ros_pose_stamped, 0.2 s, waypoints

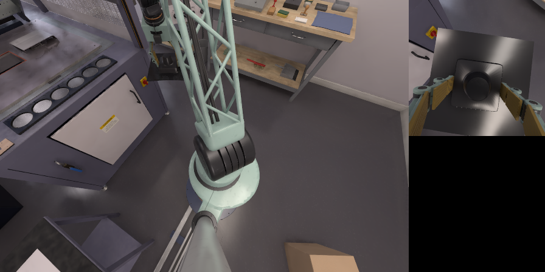R 575 -434 1020, 8 -14 -99, -86 -50 0, 115. Base. Camera 9 154 1564, 21 -40 -89, -88 -47 0
pose: {position: {x: 0.5745, y: -0.4339, z: 1.0197}, orientation: {x: 0.864, y: -0.497, z: 0.071, w: 0.039}}
gripper: {position: 0.1147}
base: {forward: 0.0000, left: 0.0000, turn_left: 0.000}

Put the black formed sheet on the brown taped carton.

pose: {position: {x: 0.5752, y: -0.4338, z: 1.0198}, orientation: {x: 0.864, y: -0.498, z: 0.070, w: 0.042}}
gripper: {position: 0.0972}
base: {forward: 0.0007, left: 0.0291, turn_left: -0.168}
